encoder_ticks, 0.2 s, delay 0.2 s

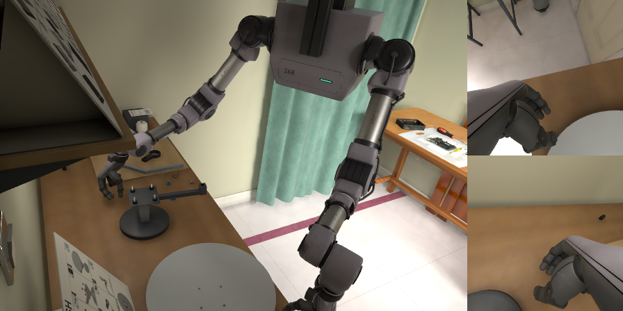R joints 6 28 74 20 -67 73, 446 -506 57, 7 44 -90, 28 -87 -40, 28, tips 15 26 124, 22 69 125, 5 69 125, -11 40 66, -27 37 59. L joints 27 2 64 11 -87 83, 552 237 90, -2 -71 -70, -12 -70 71, 30, tips 15 -24 125, 23 -70 126, 5 -70 125, -11 -40 66, -27 -38 60. Torso joints 630. Base. Camera 1124 346 857, -75 -42 -50, -53 84 9
2111,2372,2888,2271,1282,2877,28,15,26,124,22,69,125,5,69,125,-11,40,66,-27,37,59,2351,2073,2773,2169,1053,2993,30,15,-24,125,23,-70,126,5,-70,125,-11,-40,66,-27,-38,60,630,0,0,2048

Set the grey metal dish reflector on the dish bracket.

2296,2254,2723,2226,1256,2804,20,15,31,124,22,67,125,5,67,125,-11,40,65,-27,38,59,2402,2048,2628,2182,1113,3049,25,15,-26,125,22,-68,126,5,-67,125,-11,-41,66,-27,-37,60,630,0,0,2048
